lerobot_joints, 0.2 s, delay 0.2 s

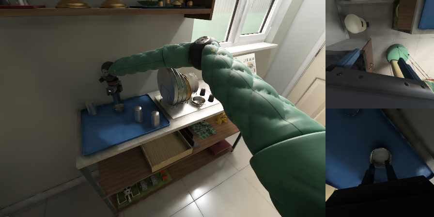R joints 101 7 -113 72 -73 73 -10, 886 127 84, -1 0 -100, 94 -35 -1, 29. L joints 93 97 -69 132 -74 108 -142, 444 530 309, 0 0 -100, 0 -100 0, 110. Torso joints 638. Base. Camera 146 -10 570, 77 -17 -62, -21 -98 1
{"right_j1.pos": 100.5, "right_j2.pos": 7.3, "right_j3.pos": -112.9, "right_j4.pos": 71.7, "right_j5.pos": -72.6, "right_j6.pos": 73.1, "right_j7.pos": -10.0, "right_grip.pos": 27, "left_j1.pos": 93.2, "left_j2.pos": 96.9, "left_j3.pos": -68.9, "left_j4.pos": 132.2, "left_j5.pos": -73.9, "left_j6.pos": 107.9, "left_j7.pos": -142.2, "left_grip.pos": 100, "t1.pos": 638.2, "forward.pos": 0.0, "left.pos": 0.0, "turn_left.pos": 0.0}

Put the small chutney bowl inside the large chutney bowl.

{"right_j1.pos": 99.6, "right_j2.pos": 6.7, "right_j3.pos": -113.1, "right_j4.pos": 70.7, "right_j5.pos": -73.2, "right_j6.pos": 72.6, "right_j7.pos": -10.6, "right_grip.pos": 27, "left_j1.pos": 93.2, "left_j2.pos": 96.9, "left_j3.pos": -68.9, "left_j4.pos": 132.2, "left_j5.pos": -73.9, "left_j6.pos": 107.9, "left_j7.pos": -142.3, "left_grip.pos": 100, "t1.pos": 638.2, "forward.pos": 0.0, "left.pos": 0.0, "turn_left.pos": 0.0}
